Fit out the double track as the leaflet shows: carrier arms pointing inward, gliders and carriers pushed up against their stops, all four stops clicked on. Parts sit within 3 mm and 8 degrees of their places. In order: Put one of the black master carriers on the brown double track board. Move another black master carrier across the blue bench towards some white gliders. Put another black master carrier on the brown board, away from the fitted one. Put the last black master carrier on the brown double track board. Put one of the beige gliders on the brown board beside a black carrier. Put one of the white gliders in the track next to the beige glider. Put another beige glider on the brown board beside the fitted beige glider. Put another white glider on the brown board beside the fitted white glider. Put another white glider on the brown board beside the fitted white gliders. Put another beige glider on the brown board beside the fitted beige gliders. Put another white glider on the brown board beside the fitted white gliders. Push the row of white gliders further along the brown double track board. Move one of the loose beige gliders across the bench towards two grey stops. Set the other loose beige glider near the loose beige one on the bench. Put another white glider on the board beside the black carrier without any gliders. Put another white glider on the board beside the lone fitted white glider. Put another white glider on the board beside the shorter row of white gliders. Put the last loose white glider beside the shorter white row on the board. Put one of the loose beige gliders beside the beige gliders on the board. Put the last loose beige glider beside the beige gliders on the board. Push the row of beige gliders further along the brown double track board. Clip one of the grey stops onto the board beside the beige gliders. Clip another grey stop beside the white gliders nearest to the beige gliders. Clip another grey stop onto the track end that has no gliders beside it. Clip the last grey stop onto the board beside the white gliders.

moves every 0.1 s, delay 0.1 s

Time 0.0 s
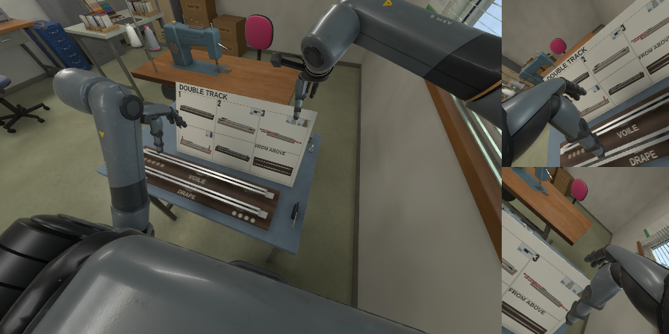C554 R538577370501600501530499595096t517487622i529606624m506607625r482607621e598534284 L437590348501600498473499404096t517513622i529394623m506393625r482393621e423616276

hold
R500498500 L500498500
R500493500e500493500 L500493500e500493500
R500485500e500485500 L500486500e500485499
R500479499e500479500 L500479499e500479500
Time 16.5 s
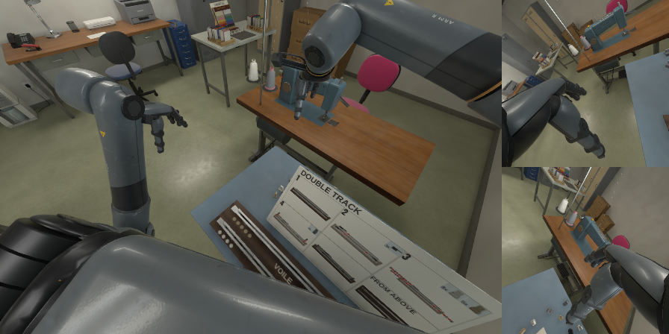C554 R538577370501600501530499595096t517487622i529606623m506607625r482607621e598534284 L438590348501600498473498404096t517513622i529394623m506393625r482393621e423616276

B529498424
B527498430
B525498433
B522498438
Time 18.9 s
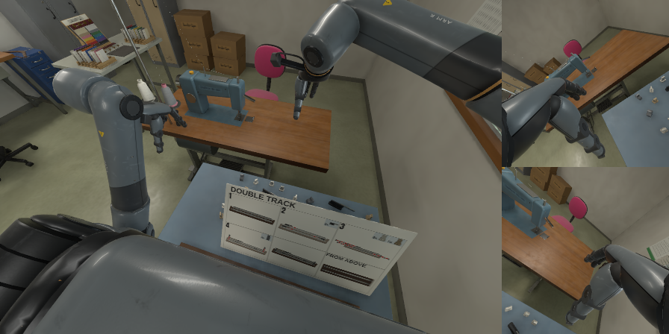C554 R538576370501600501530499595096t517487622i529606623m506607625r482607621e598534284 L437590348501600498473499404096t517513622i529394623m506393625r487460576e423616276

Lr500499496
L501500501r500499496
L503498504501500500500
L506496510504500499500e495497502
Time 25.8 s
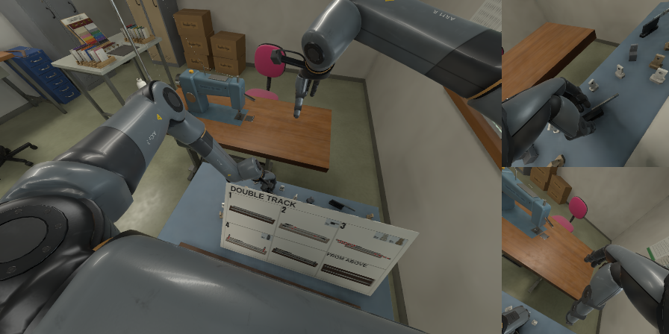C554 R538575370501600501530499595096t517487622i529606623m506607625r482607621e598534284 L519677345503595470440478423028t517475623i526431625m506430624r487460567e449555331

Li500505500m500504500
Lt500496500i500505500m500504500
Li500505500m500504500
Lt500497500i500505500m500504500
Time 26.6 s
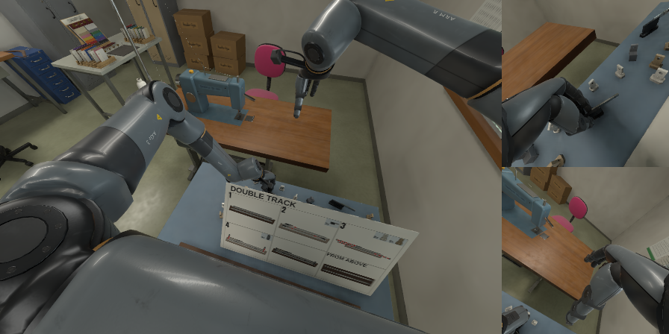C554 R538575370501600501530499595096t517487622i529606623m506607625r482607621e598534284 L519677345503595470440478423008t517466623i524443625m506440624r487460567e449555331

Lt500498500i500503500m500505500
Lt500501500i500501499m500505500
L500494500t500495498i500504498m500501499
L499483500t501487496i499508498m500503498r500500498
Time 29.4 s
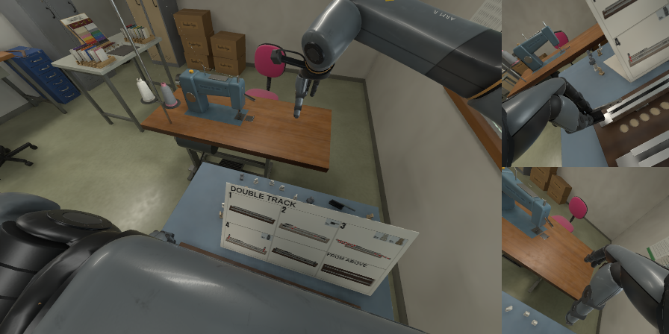C554 R538575370501600501530499595096t517487622i529606623m506607625r482607621e598534284 L428666280517599499471504404000t516463623i524447625m506445624r486457556e380544279

L500501498
hold
hold
hold
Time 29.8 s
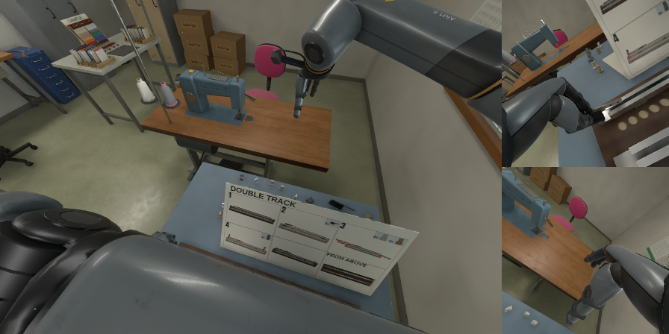C554 R538575370501600501530499595096t517487622i529606623m506607625r482607621e598534285 L428667280516599499471504404000t516463623i524447625m506445624r486457556e380545279

L500500501499500499500
L500502501498499495500t504482493i499512495e498499495
L500502500498499495500
hold
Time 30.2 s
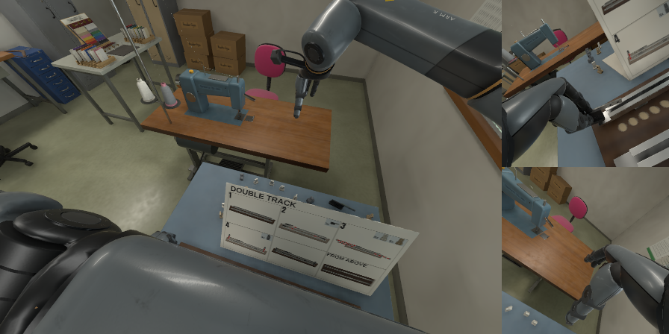C554 R538575370501600501530499595096t517487622i529606623m506607625r482607621e598534284 L428667281520598498472503404000t516463623i524447625m506445624r486457556e379545278

hold
hold
L500500500
L499501500500499501500
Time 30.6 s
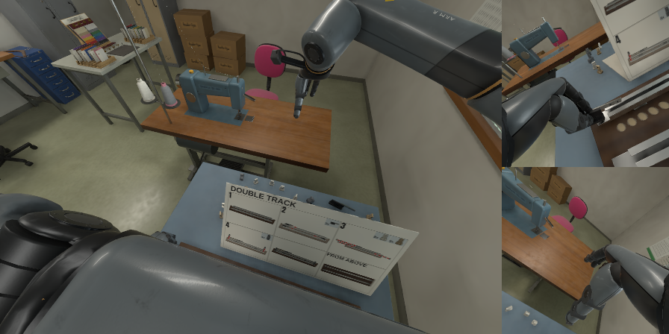C554 R538575370501600501530499595096t517487622i529606623m506607625r482607621e598534284 L428668280521598497472503404000t517463623i524447625m506445624r486457556e379545278

L498502501
L497502501500499502500
L497502501500499503500
L498502500500498503500
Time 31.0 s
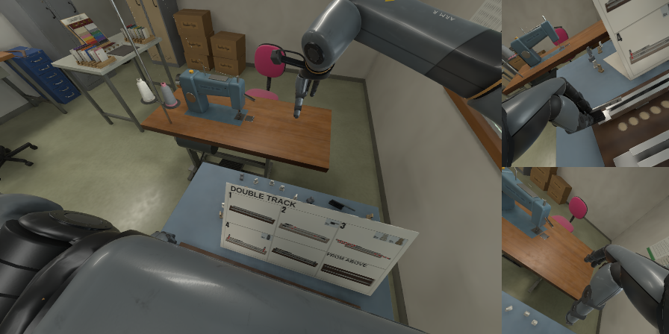C554 R538575370501600501530499595096t517487622i529606623m506607625r482607621e598534284 L427668281520598497473502404000t517463623i524447625m506445624r486457556e379545278

L498502500
L497502500500499502500
L497503500500499503500
hold
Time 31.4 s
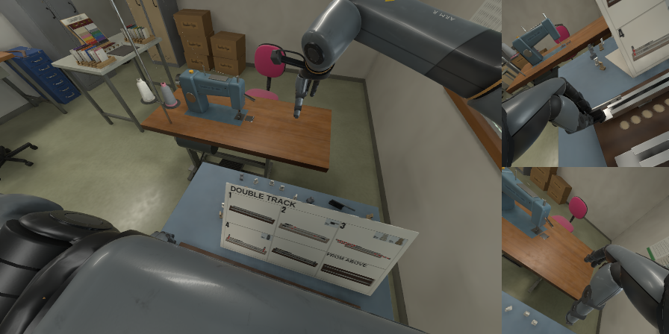C554 R538575370501600501530499595096t517487622i529606623m506607625r482607621e598534284 L426669281517599497475502403000t517463623i524447625m506445624r486457556e379545278

hold
hold
L501502499500499499500
L503502499499499498500
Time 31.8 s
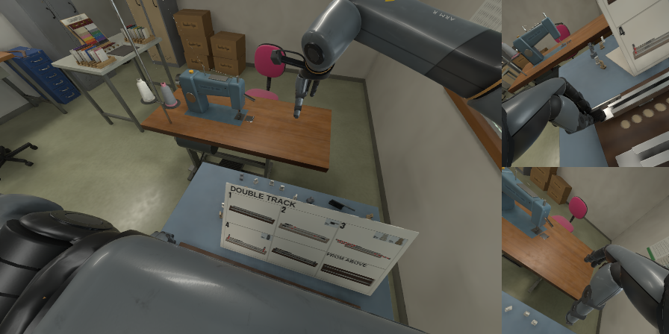C554 R538575370501600501530499595096t517487622i529606623m506607625r482607621e598534284 L426669281516599498476501403000t517463623i524447625m506445624r486457556e379545278

L505502499
L506501498
L506501498500500499500
L507502498
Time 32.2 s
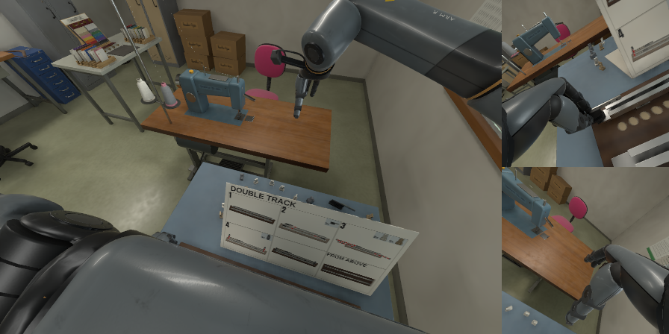C554 R538575370501600501530499595096t517487622i529606623m506607625r482607621e598534284 L428669280518598497477501403000t517463623i524447625m506445624r486457556e379546278

L506502498
L506502498
L504502498499500500500
hold
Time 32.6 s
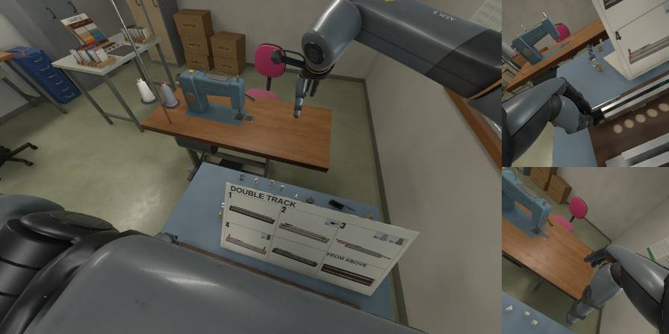C554 R538575370501600501530499595096t517487622i529606623m506607625r482607621e598534284 L430669280518598497477501403000t517463623i524447625m506445624r486457556e379547278

hold
L498501501
L494501502
L492501503501500501500
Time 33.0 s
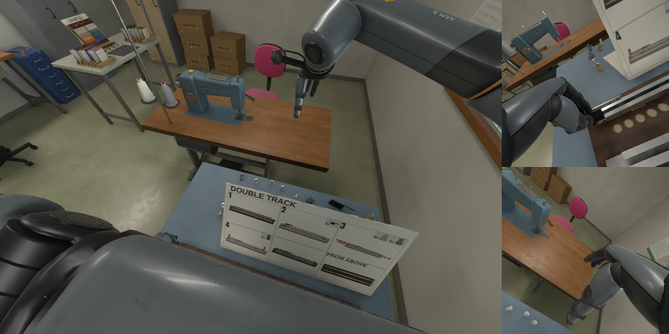C554 R537575370501600501530499595096t517487622i529606623m506607625r482607621e598534284 L429669280518598496477500403000t517463623i524447625m506445624r486457556e379546278

L492500503
hold
hold
L500501500
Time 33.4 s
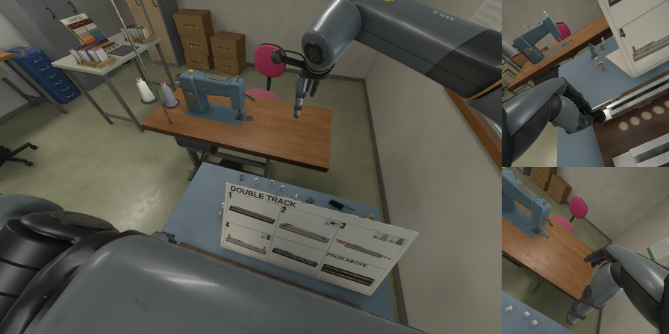C554 R538575370501600501530499595096t517487622i529606623m506607625r482607621e598534284 L427669281518598497477501403000t517463623i524447625m506445624r486457556e379545278

hold
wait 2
L501501500
L503502500501502501500
L505503499502502501500
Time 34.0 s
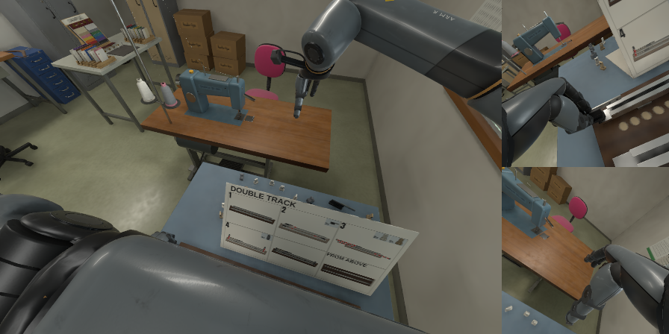C554 R538575370501600501530499595096t517487622i529606623m506607625r482607621e598534284 L427669281517599497476502403000t517463623i524447625m506445624r486457556e379546278

L506503498502501500500
L506503498
L506503498
L506503498
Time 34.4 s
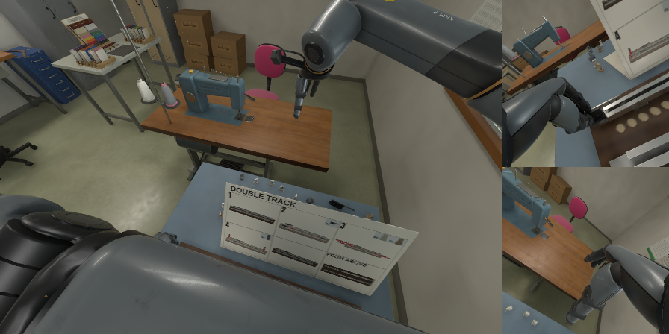C554 R538575370501600501530499595096t517487622i529606623m506607625r482607621e598534284 L429669280517599499475503403000t517463623i524447625m506445624r486457556e379547278

L505503498
L500500500
hold
hold
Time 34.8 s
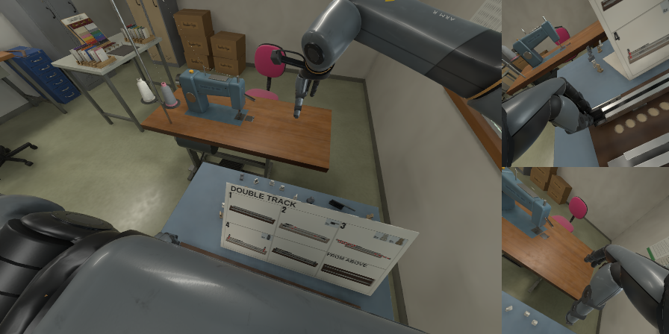C554 R538575370501600501530499595096t517487622i529606623m506607625r482607621e598534284 L430669280517599499475503403000t517463623i524447625m506445624r486457556e379547278

hold
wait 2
L497501501
L495501501501500501500
L495501501
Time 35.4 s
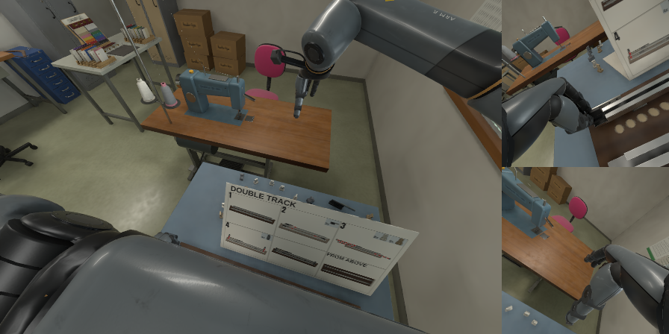C554 R538575370501600501530499595096t517487622i529606623m506607625r482607621e598534284 L429669280517598499475503403000t517463623i524447625m506446624r486457556e379547278

hold
hold
hold
hold
L500501499501500500500
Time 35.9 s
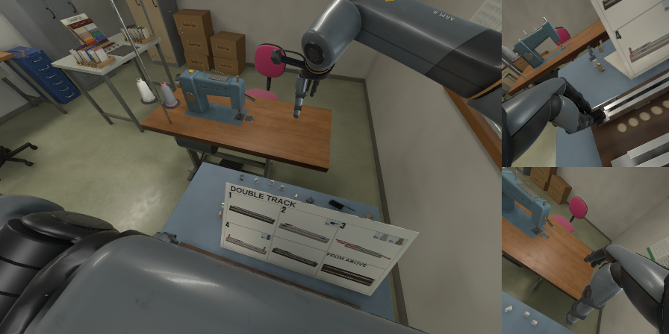C554 R538575370501600501530499595096t517487622i529606623m506607625r482607621e598534284 L428669281517599500475504403000t517463623i524447625m506446624r486457556e379547278

L502502498503501500500
L504503496504501500500
L505503496
L505503497
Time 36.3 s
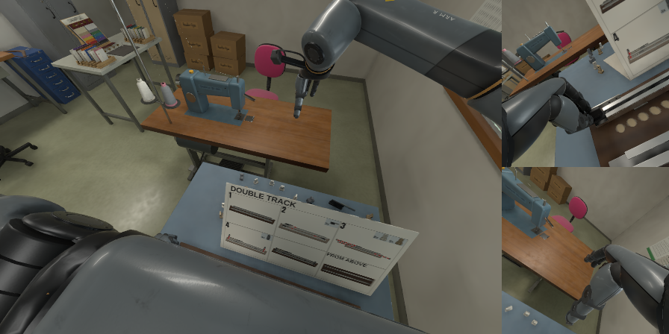C554 R538575370501600501530499595096t517487622i529606623m506607625r482607621e598534284 L430669280517598504474508404000t517463623i524447625m506445624r486457556e379550278

L506502498
L500500500t505483494m500508496
L499501501
L498502501
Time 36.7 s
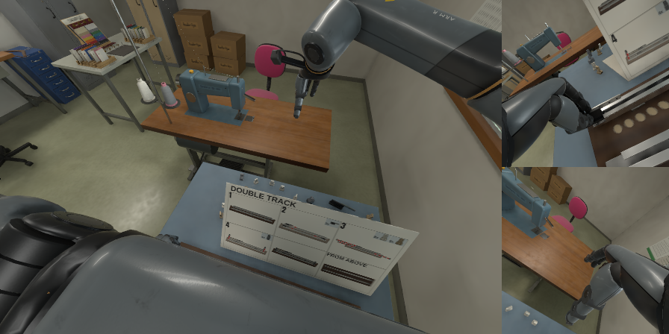C554 R538575370501600501530499595096t517487622i529606623m506607625r482607621e598534284 L430669280517599504474508404000t518463623i524447625m506446624r486457556e379550278

hold
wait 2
L498503502
L496503503
L495502504500500500500
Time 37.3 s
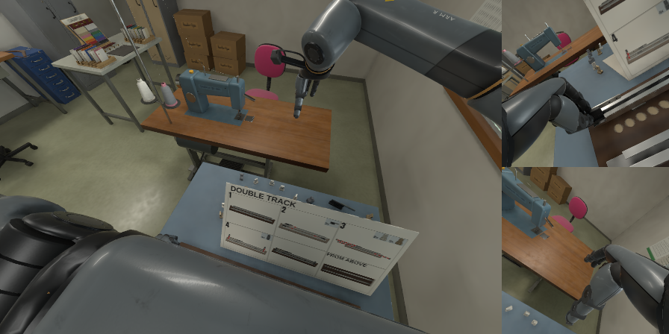C554 R537575370501600501530499595096t517487622i529606623m506607625r482607621e598534285 L430669280517598503474508404000t518463623i524447625m506446624r486457556e379549278

L495502504
hold
L498502501501500500500t502483494
hold
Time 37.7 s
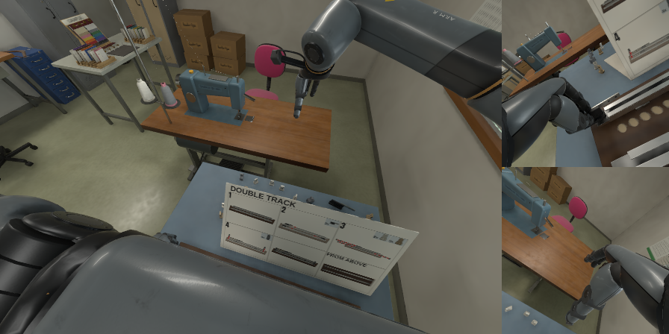C554 R538575370501600501530499595096t517487622i529606623m506607625r482607621e598534284 L428669281517598503474508404000t518463623i524447625m506446624r486457556e379549278

L499502500500500500500
hold
hold
L500502500500501501500
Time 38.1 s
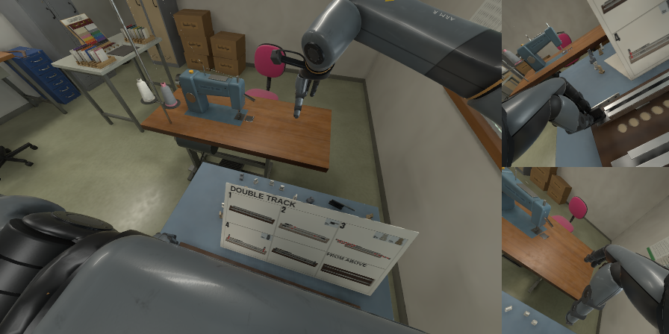C554 R537575370501600501530499595096t517487622i529606623m506607625r482607621e598534284 L428669281518598504474508404000t518463623i524447625m506446624r486457556e379549278

L502503499499504501500
L504504499499504501500
L505504498
L506503498499501500500
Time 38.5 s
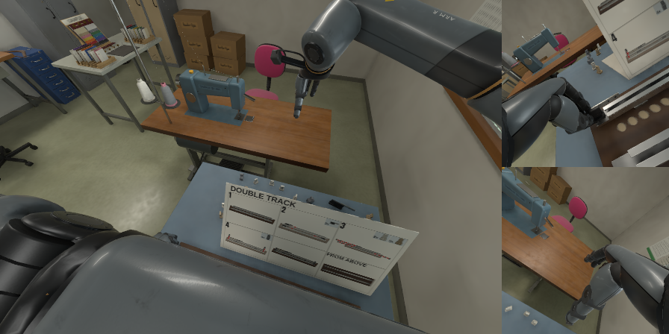C554 R538575370501600501530499595096t517487622i529606623m506607625r482607621e598534285 L429669281517599503470508405000t517463623i524447625m506446624r486457556e379548278

L506504498
L499500501500500500500
Lt502482494m500507497
hold
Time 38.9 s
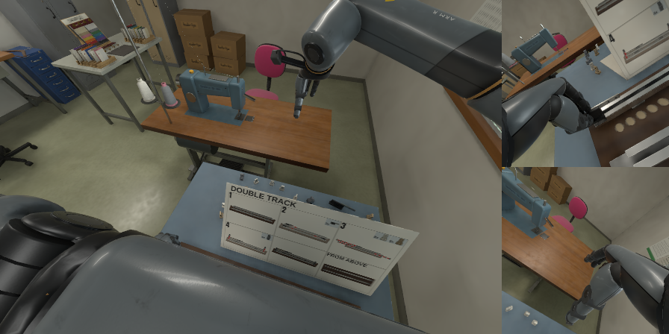C554 R538575370501600501530499595096t517487622i529606623m506607625r482607621e598534284 L430669280517599502470507405000t517463623i524447625m506446624r486457556e379548278

hold
hold
hold
L498500499501497501500
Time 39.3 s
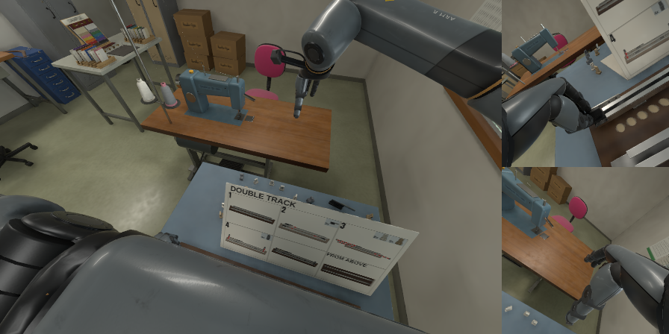C554 R538575370501600501530499595096t517487622i529606623m506607625r482607621e598534284 L430669280517599502470507405000t517463623i524447625m506446624r486457556e379548278

L497499499501495503500
L496499498
L497499498
hold
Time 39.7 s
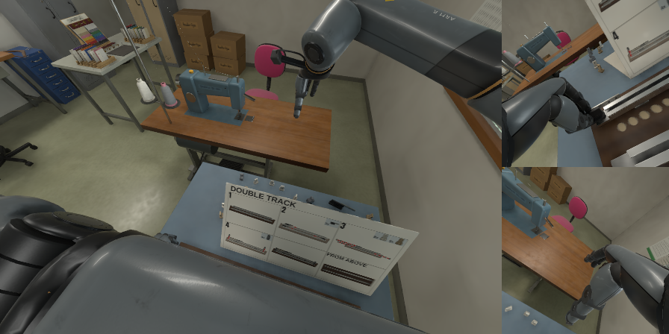C554 R538575370501600501530499595096t517487622i529606623m506607625r482607621e598534284 L428669280514599503474507404000t517463623i524447625m506446624r486457556e379548278

hold
hold
L500500500
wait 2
L501500500500499500500
L503501500499499500500
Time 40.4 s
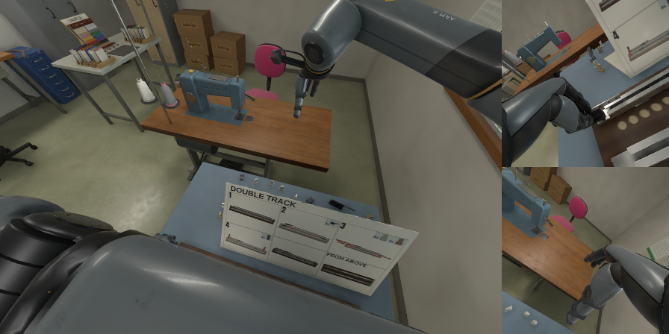C554 R538575370501600501530499595096t517487622i529606623m506607625r482607621e598534284 L428669280514599504474507404000t517463624i524447625m506446624r486457556e379548277

L505502499499499499500
L506501498
L506500498
L505500498
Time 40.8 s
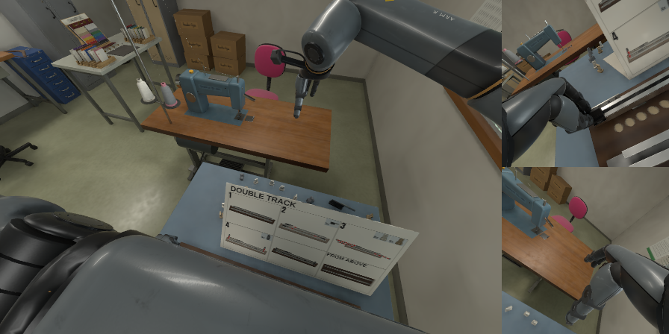C554 R538575370501600501530499595096t517487622i529606623m506607625r482607621e598534284 L430669279515599503475507403000t517463623i524447625m506446624r486457556e379549278

L504500498
hold
hold
hold
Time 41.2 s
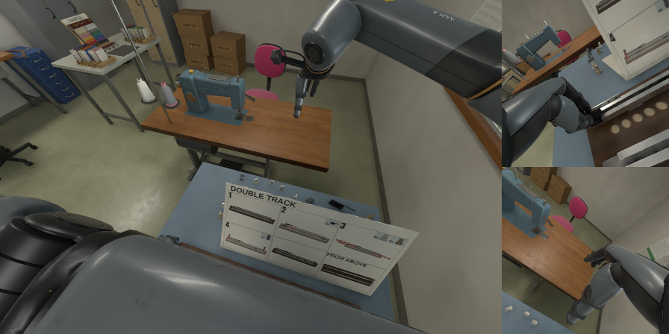C554 R538575370501600501530499595096t517487622i529606623m506607625r482607621e598534284 L432669279515599503475507403000t517463623i524447625m506446624r486457556e379550278

L506501499499500499500
L513502498499500498500
L517502496499500498500t502482493i499511496m500508495
L518502494
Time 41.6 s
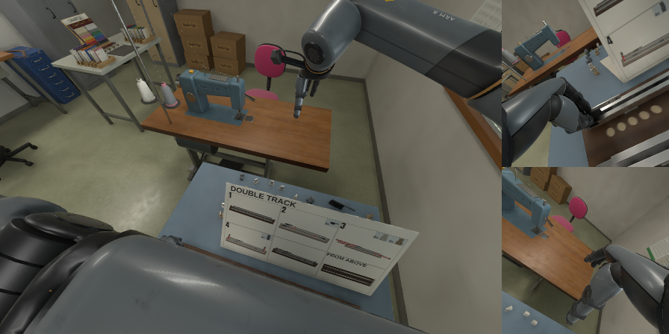C554 R538575370501600501530499595096t517487622i529606623m506607625r482607621e598534284 L435669278517599502475506403000t516463623i524447625m506446624r486457556e379552278

L519502494
L517501495
L514501496
L511501497500500499500
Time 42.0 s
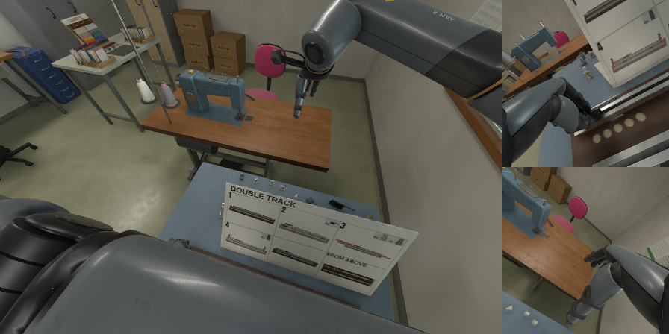C554 R538575370501600501530499595096t517487622i529606623m506607625r482607621e598534284 L442669276517599501475506403000t516463623i524447625m506446624r486457556e379556278

hold
hold
L501501500
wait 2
Rr500499500
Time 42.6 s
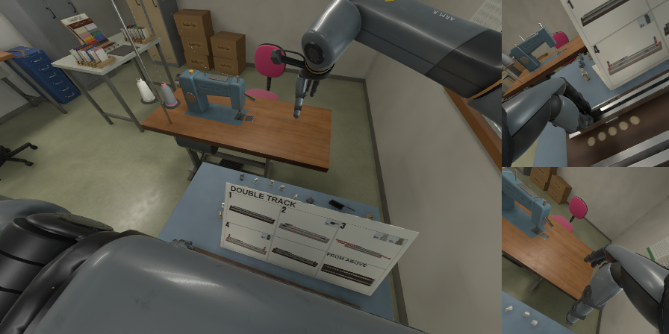C554 R538575370501600501530499595096t517487622i529606623m506607625r482607621e598534284 L444669275518598501475506403000t516463623i524447625m506446624r486457556e379558278

Rr502480501
Rr504448488
Rr505438458
Rr503458448
Rr501485460
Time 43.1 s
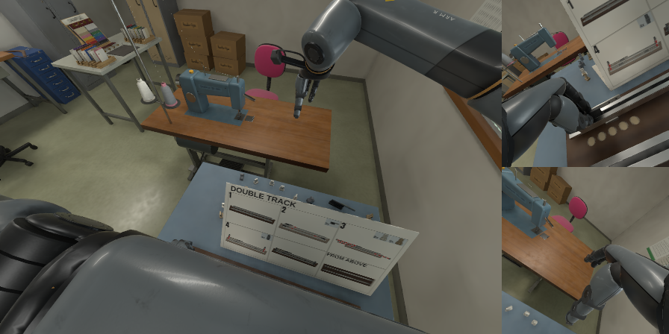C554 R538575370501600501530499595096t517487622i529606623m506607625r486555608e598534284 L444669275518598501475506403000t516463623i524447625m506446624r486457556e379558278

hold
Rr500500495
Rr500500498
R501502500499501501500
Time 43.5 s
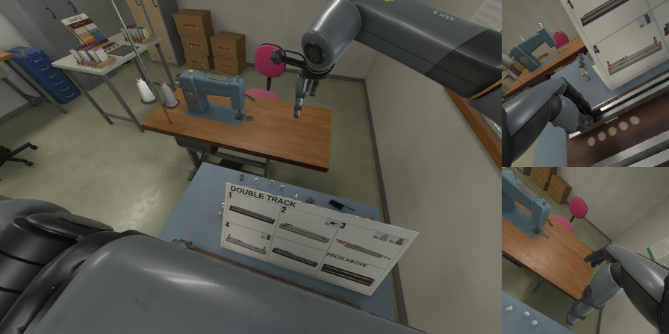C554 R538575370501600501530499595096t517487622i529606623m506607625r487540568e598534284 L444669275518598501475506403000t516463623i524447625m506446624r486457556e379558278

R502508499497504503500
R504516497495509506500e501503500
R506524495492514509500e502503499
R509531493489520512500e502503499
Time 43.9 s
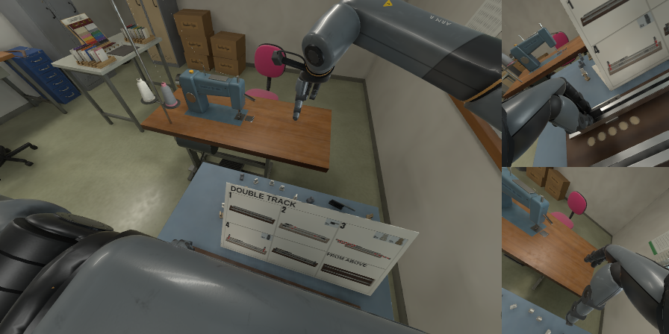C554 R538579369497600497536504593096t517487622i529606623m506607625r487540567e598535285 L444669275518598501475506403000t516463623i524447625m506446624r486457556e379559278

R511537490487525514500e502507500
R514541489485531514500e502506499
R517544487483536514500e502507499
R521545486482542514500e503509499
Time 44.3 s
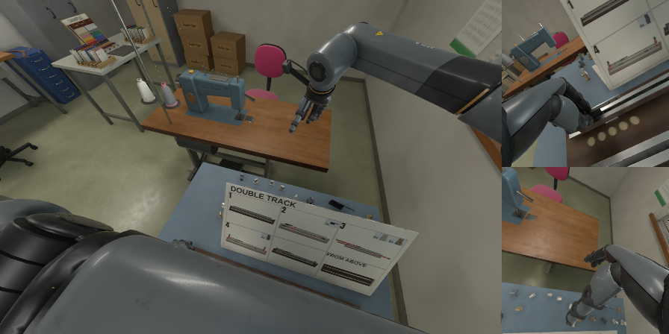C554 R543595364473595484563530571096t517487622i529606623m506607625r487540567e599537284 L444669275518598501475506403000t516463623i524447625m506446624r486457556e379559278

R524547485480547512500e502511500
R528547484480551510500e503511499
R531545483479554507500e504511497
R535543482479557503500e505514497
